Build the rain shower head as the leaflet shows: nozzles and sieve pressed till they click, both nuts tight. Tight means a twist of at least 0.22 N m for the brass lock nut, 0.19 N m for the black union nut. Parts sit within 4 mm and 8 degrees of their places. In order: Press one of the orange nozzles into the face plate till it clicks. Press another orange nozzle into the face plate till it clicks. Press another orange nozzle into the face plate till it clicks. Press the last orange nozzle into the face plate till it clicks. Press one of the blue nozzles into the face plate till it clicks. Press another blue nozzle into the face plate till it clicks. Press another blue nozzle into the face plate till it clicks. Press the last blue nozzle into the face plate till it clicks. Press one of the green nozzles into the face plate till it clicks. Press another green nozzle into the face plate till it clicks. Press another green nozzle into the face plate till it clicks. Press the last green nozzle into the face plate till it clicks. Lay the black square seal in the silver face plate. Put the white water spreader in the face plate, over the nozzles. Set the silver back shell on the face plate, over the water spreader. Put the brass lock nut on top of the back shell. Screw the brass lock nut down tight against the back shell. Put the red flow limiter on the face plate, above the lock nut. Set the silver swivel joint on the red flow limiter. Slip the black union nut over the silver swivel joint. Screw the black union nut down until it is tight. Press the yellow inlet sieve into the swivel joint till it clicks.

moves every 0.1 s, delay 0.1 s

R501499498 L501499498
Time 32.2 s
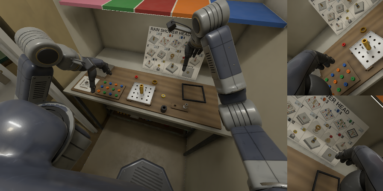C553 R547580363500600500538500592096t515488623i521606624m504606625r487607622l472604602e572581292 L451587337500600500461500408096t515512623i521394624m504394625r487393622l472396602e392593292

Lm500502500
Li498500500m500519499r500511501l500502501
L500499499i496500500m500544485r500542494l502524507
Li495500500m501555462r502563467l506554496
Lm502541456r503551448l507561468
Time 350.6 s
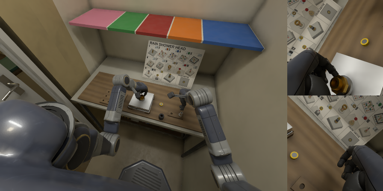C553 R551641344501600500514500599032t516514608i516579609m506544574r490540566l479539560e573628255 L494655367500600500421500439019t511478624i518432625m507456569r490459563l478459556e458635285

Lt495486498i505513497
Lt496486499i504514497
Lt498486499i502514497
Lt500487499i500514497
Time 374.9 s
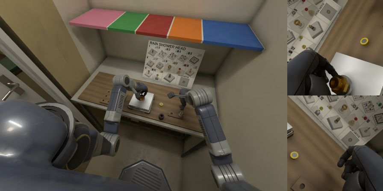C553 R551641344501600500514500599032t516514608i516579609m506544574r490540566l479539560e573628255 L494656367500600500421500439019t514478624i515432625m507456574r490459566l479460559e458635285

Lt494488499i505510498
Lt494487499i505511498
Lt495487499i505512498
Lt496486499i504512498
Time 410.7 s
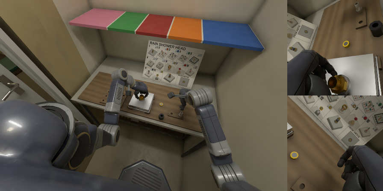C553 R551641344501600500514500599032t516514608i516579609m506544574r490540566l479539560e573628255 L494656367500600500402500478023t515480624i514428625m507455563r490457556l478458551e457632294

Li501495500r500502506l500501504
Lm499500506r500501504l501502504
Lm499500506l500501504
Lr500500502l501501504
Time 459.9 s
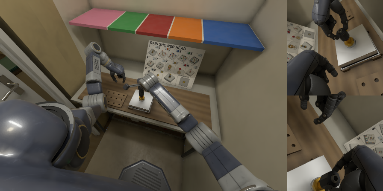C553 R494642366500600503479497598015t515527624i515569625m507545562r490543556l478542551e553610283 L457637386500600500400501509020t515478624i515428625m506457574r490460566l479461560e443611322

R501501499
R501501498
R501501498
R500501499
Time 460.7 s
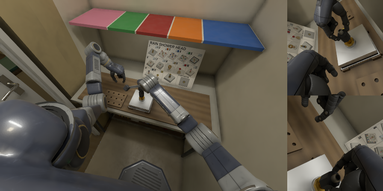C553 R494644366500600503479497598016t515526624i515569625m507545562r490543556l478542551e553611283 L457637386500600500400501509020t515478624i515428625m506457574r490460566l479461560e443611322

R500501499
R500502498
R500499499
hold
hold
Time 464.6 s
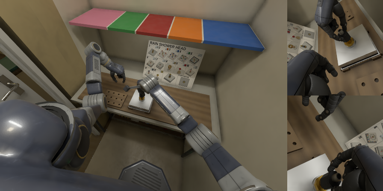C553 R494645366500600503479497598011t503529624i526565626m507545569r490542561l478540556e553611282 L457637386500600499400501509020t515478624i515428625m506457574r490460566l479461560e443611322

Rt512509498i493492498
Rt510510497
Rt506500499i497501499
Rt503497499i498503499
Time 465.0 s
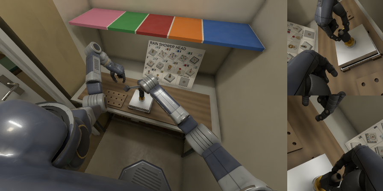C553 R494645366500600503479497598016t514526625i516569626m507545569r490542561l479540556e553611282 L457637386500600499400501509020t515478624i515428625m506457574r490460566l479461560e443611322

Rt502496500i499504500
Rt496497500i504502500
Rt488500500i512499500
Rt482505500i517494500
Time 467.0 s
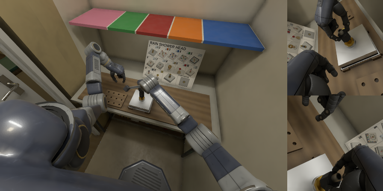C553 R494645366500600503479497598016t515526624i516570626m507545569r490542561l479540556e553611282 L457637386500600500400501509020t515478624i515428625m506457574r490460566l479461560e443611322

Rt498496500i501503500
Rt490498500i508501500
Rt483503500i515496500
Rt482508499i517492499
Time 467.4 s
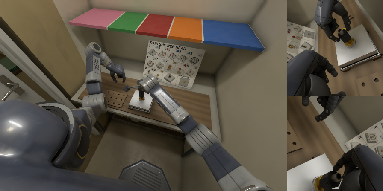C553 R494644366500600503479497598022t513522625i517573626m507545569r490542561l479540556e553611282 L457637386500600500400501509020t515478624i515428625m506457574r490460566l479461560e443611322

Rt488510499i511491499
Rt498510500i503491499
Rt506511500i496490499
Rt509511499i494490498
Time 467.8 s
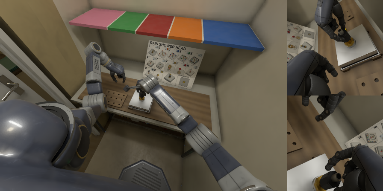C553 R494644366500600503479497598008t496531624i533564625m507545569r490542561l479540556e553611282 L457637386500600499400501509020t515478624i515428625m506457574r490460566l479461560e443611322

R500500499t509507500i494493499
R500500499t509506500i494494498
Rt511505500i494495498
Rt512506499i493495498
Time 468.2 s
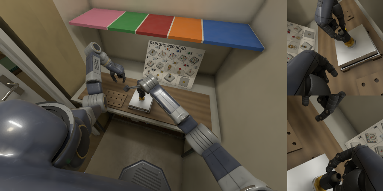C553 R494644366500600503479497598006t499532624i530562626m507545569r490542561l479540556e553611282 L457637386500600500400501509020t515478624i515428625m506457574r490460566l479461560e443611322

Rt513506498i492495497
Rt514507497i492494497
Rt514508497i492492497
Rt513510498i494491498
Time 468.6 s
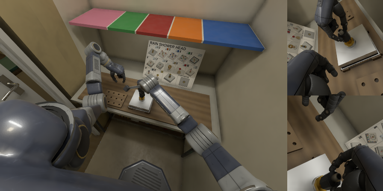C553 R494645366500600503479497598014t506527624i522568626m507545569r490542561l479540556e553611282 L457637386500600499400501509020t515478624i515428625m506457574r490460566l479461560e443611322

Rt510511498i496490498
Rt505500500i498501500
Rt503496500i499503500
Rt501496500i500504500
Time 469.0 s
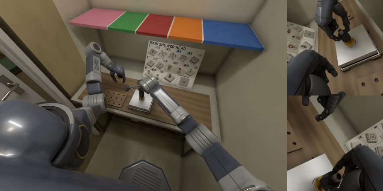C553 R494645366500600503479497598016t516526625i515570626m507545569r490542561l479540556e553611282 L457637386500600500400501509020t515478624i515428625m506457574r490460566l479461560e443611322

Rt494497500i505502500
Rt486501500i513498500
Rt481507500i517493500
Rt484509499i514491499
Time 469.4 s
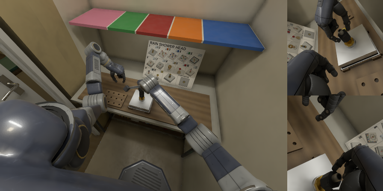C553 R494645366500600503479497598021t511522625i521573626m507545569r490542561l479540556e553611282 L457637386500600500400501509020t515478624i515428625m506457574r490460566l479461560e443611322

Rt494510499i506491499
Rt503510500i498491499
Rt508511499i494490498
Rt510508500i494493498
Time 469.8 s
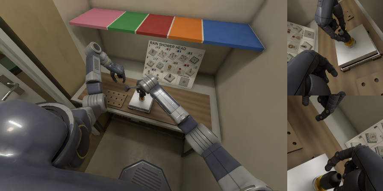C553 R494645366500600503479497598007t496531624i534563625m507545569r490542561l479540556e553611282 L457637386500600500400501509020t515478624i515428625m506457574r490460566l479461560e443611322

Rt510507500
Rt510506499i494494498
Rt511506499i493495498
Rt513506498i492495497
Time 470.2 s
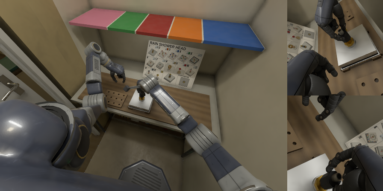C553 R494645366500600503479497598007t499531624i530563625m507545569r490542561l479540556e553611282 L457637386500600500400501509020t515478624i515428625m506457574r490460566l479461560e443611322

Rt514507498i492494497
Rt514509498i492493498
Rt512510497i493492498
Rt510511497i495491498
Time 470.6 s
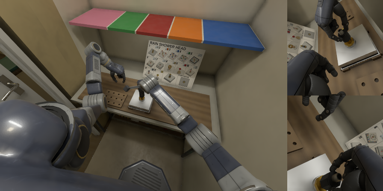C553 R494645366500600503479497598015t509526625i521568626m507545569r490542561l479540556e553611282 L457637386500600500400501509020t515478624i515428625m506457574r490460566l479461560e443611322

Rt504500500i496500500
Rt502497500i498502500
Rt500496500i498504500
Rt496497499i502503499
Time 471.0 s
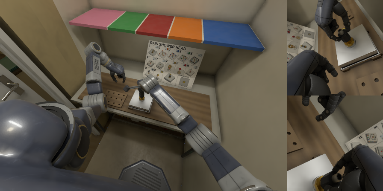C553 R494645366500600503479497598018t517525625i515571626m507545569r490542561l479540556e553611282 L457637386500600500400501509020t515478624i515428625m506457574r490460566l479461560e443611322

Rt489500500i510500500
Rt482505500i516495500
Rt483508500i517492500
Rt490509499i509491499
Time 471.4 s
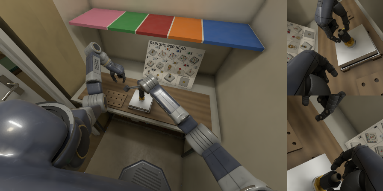C553 R494645366500600503479497598020t506524625i524572626m507545569r490542561l479540556e553611282 L457637386500600500400501509020t515478624i515428625m506457574r490460566l479461560e443611322

Rt500510500i501491499
Rt507511499i495490498
Rt509511499i494490498
Rt509508500i495494499
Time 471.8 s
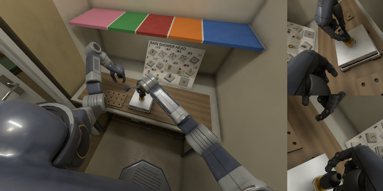C553 R494645366501600503479497598006t498532625i532561625m507545569r490542561l479540556e553611282 L457637386500600500400501509020t515478624i515428625m506457574r490460566l479461560e443611322

Rt509507499i494495498
Rt511506499i494495498
Rt512507498i493496497
Rt513507498i492495498
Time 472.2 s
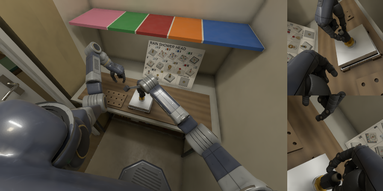C553 R494645366500600503479497598009t500530625i528563625m507545569r490542561l479540556e553611282 L457637386500600500400501509020t515478624i515428625m506457574r490460566l479461560e443611322

Rt513509498i492495498
Rt512510497i492493498
Rt510511497i494492498
Rt508511497
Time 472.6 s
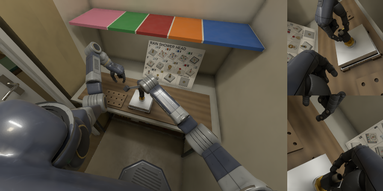C553 R494645366500600503479497598015t511526625i520568626m507545569r490542561l479540556e553611282 L457637386501600500400501509020t515478624i515428625m506457574r490460566l479461560e443611322

Rt502499500i497502500
Rt500496500i498505500
Rt498495500i500505500
R501500498t492498500i507502500
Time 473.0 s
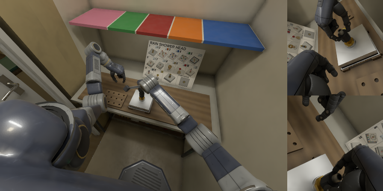C553 R494645366500600503479497598018t518525625i514571626m507545569r490542561l479540556e553611282 L457637386500600500400501509020t515478624i515428625m506457574r490460566l479461560e443611322

Rt484502500i514497500
Rt481508500i517492500
Rt486510499i512491499
Rt496510499i504491499
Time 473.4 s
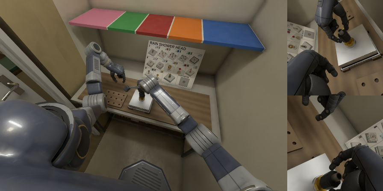C553 R494645366500600503479497598018t502525625i528570626m507545569r490542561l479540556e553611282 L457637386500600500400501509020t515478624i515428625m506457574r490460566l479461560e443611322

Rt504510499i497491498
Rt508511499i494490498
Rt510508500i495493499
Rt510506500i495494499
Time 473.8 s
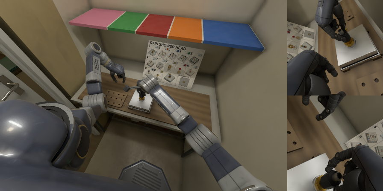C553 R494645366501600503479497598005t497532624i531561625m507545569r490542561l479540556e553611282 L457637386500600500400501509020t515478624i515428625m506457574r490460566l479461560e443611322

Rt511506499i495495498
Rt511506499i493495498
Rt512507498i492495497
Rt513508498i491495498
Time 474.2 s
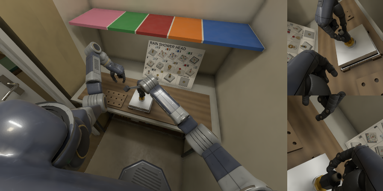C553 R494645366500600503479497598009t501530624i528563626m507545569r490542561l479540556e553611282 L457637386500600499400501509020t515478624i515428625m506457574r490460566l479461560e443611322

Rt513509497i492494497
Rt512510498i493492498
Rt510510497
Rt505499500i497501500
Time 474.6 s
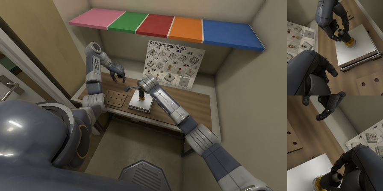C553 R494645366500600503479497598015t512527624i517569626m507545569r490542561l479540556e553611282 L457637386500600500400501509020t515478624i515428625m506457574r490460566l479461560e443611322

Rt503496500i499503500
Rt501495500i499504500
Rt496497500i504503500
Rt487501500i511500500
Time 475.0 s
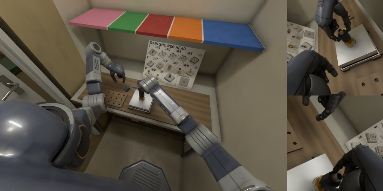C553 R494645366500600503479497598020t517523624i514572626m507545569r490542561l479540556e553611282 L457637386500600500400501509020t515478624i515428625m506457574r490460566l479461560e443611322

Rt482506500i517494500
Rt483509500i516491500
Rt492509499i508491499
Rt501510499i499491498
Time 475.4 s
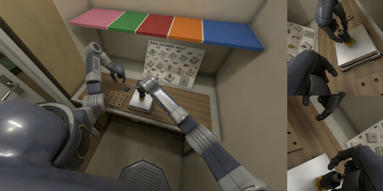C553 R494645366500600503479497598017t502525625i529570626m507545569r490542561l479540556e553611282 L457637386500600499400501509020t515478624i515428625m506457574r490460566l479461560e443611322

Rt508511500i494490498
Rt510508500
Rt509506500i495494499
Rt510506499i495495498
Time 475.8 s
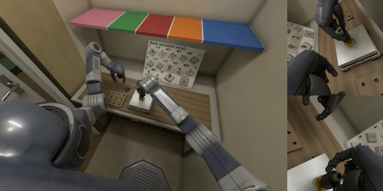C553 R494645366500600503479497598005t498533624i531561625m507545569r490542561l479540556e553611282 L457637386500600500400501509020t515478624i515428625m506457574r490460566l479461560e443611322

Rt511505499i494495498
Rt512506499i493495498
Rt513506498i492495498
Rt513507498i491494498
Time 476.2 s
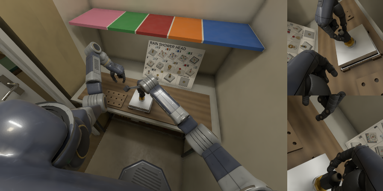C553 R494645366500600503479497598009t502530624i528564626m507545569r490542561l479540556e553611282 L457637386500600499400501509020t515478624i515428625m506457574r490460566l479461560e443611322

Rt513509497i492493497
Rt511510497
Rt506500500i496500500
Rt504498500i498502500
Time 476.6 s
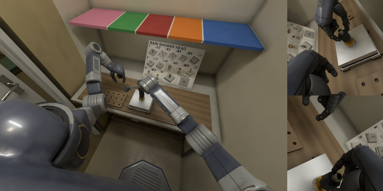C553 R494645366500600503479497598015t513527624i516569626m507545569r490542561l479540556e553611282 L457637386500600499400501509020t515478624i515428625m506457574r490460566l479461560e443611322

Rt503495500i499504500
Rt499496500i502503500
R501500499t491498500i509501500
Rt483504500i515496500
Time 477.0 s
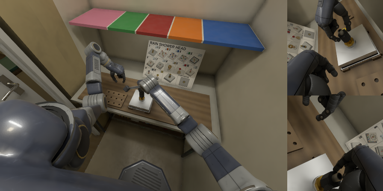C553 R494645366500600503479497598020t517523624i514573626m507545569r490542561l479540556e553611282 L457637386500600500400501509020t515478624i515428625m506457574r490460566l479461560e443611322

Rt482509500i517492500
Rt488510499i511491499
Rt497510499i502491499
Rt505510499i495490498
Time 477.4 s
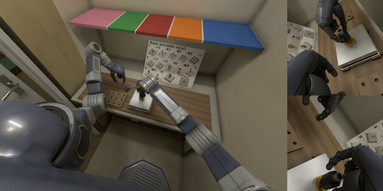C553 R494645366500600503479497598014t499527625i532568626m507545569r490542561l479540556e553611282 L457637386500600499400501509020t515478624i515428625m506457574r490460566l479461560e443611322

Rt508510500i493490498
Rt509507500i495493498
Rt509506500i495494498
Rt511505499i495495498
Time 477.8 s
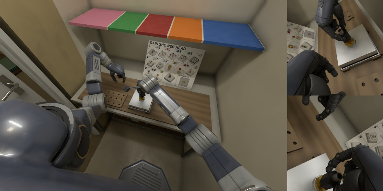C553 R494645366500600503479497598005t498533624i530561625m507545569r490542561l479540556e553611282 L457637386500600500400501509020t515478624i515428625m506457574r490460566l479461560e443611322

Rt512505499i493495498
Rt513506498i492495498
Rt513507498i491494498
Rt513508498i492493498
